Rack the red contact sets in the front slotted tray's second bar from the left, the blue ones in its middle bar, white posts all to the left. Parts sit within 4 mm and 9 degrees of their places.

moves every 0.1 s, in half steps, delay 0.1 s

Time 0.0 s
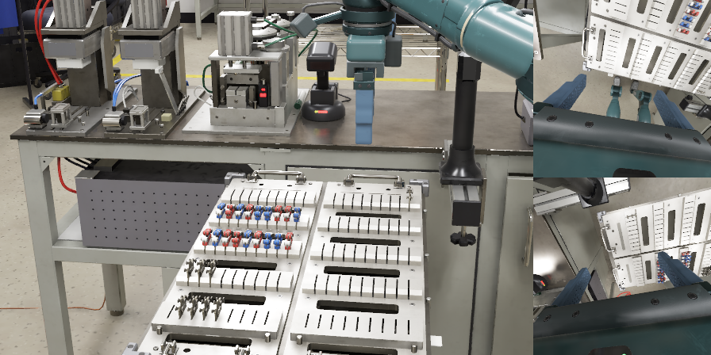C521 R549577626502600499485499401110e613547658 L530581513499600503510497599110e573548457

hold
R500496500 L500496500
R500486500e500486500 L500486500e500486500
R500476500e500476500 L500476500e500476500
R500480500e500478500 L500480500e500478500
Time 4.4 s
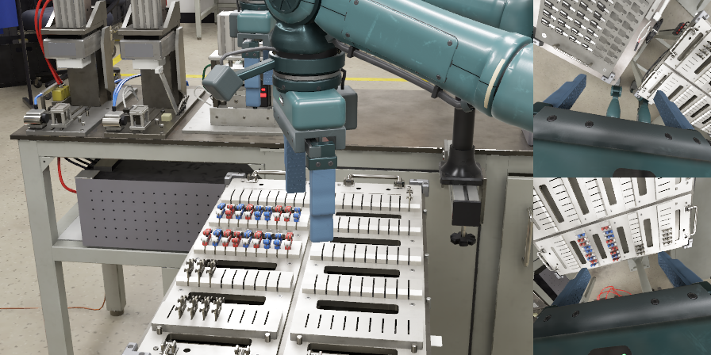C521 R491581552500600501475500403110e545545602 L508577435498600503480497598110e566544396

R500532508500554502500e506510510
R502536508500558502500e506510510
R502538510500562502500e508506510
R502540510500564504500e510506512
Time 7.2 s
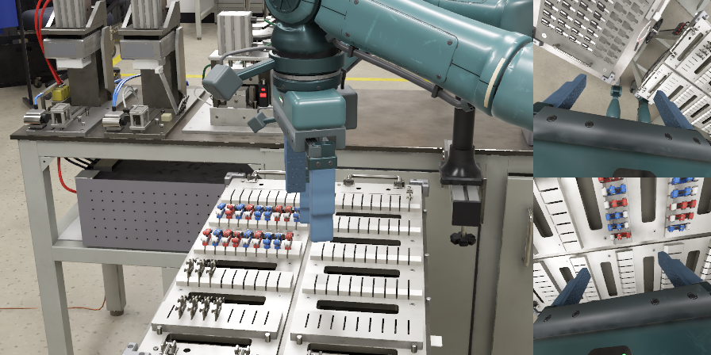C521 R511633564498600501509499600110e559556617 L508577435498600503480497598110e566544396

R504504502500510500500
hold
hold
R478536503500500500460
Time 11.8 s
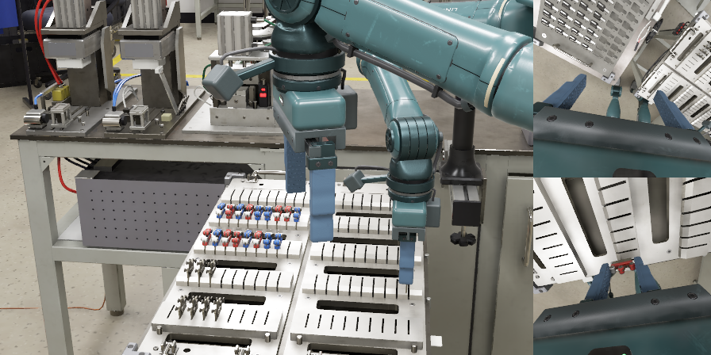C521 R547646528498600501517499599039e541563597 L508577435498600503480497598110e566544396

R508502510
R508504510
hold
R502500502
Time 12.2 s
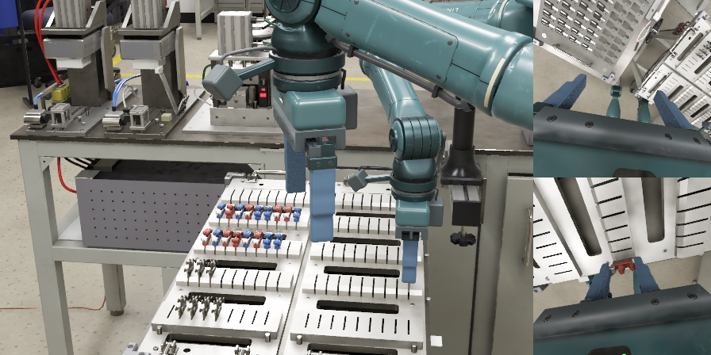C521 R548646530498600501517500599039e542563599 L508577435498600503480497598110e566544396

hold
hold
R500510500
R498518500
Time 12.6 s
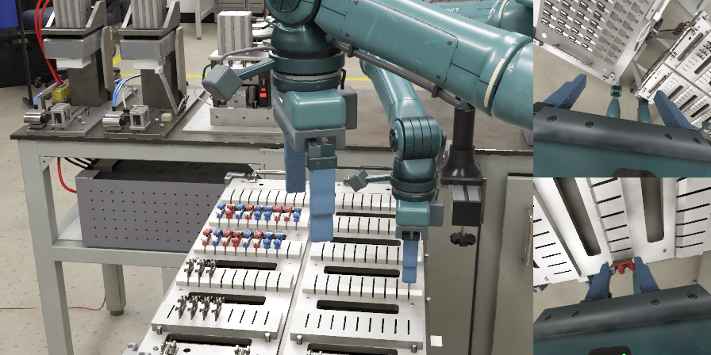C521 R548646530498600501517500599039e542563599 L508577435498600503480497598110e566544396

R496516500
R498508500500498500514
R498504500500498500511
R500502500500500500500
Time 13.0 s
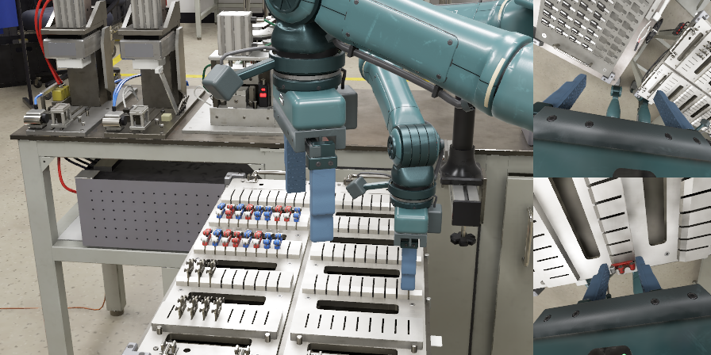C521 R548649530498600501516499599048e542565599 L508577435498600503480497598110e566544396

hold
R500496498
R498476498
R496456504
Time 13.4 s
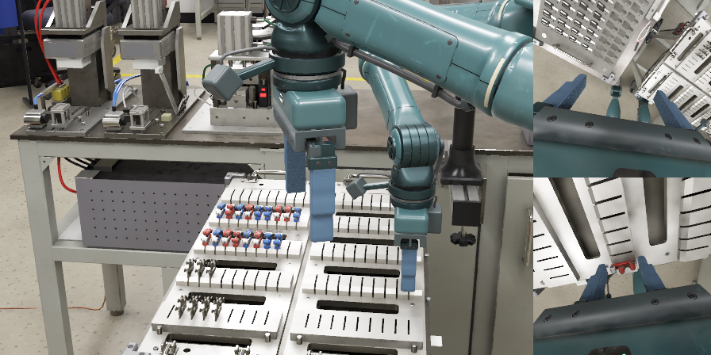C521 R548648530498600501517499599050e542565599 L508577435498600503480497598110e566544396

R483460528
R467476557e541470557
R450484589
R439486613
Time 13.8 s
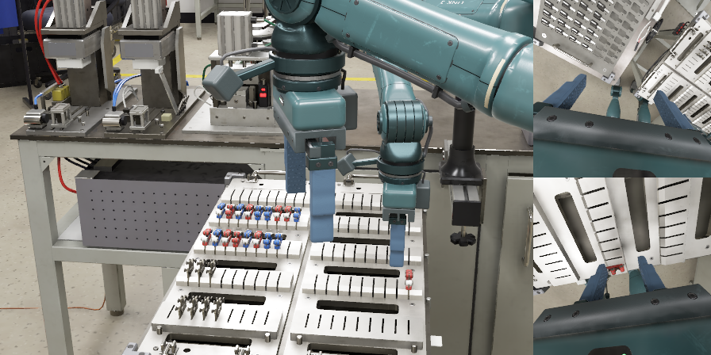C521 R543641538498600501517500599050e547560606 L508578435498600503480497598110e566544396

R435490623
R433496622
R431498618
R429498618
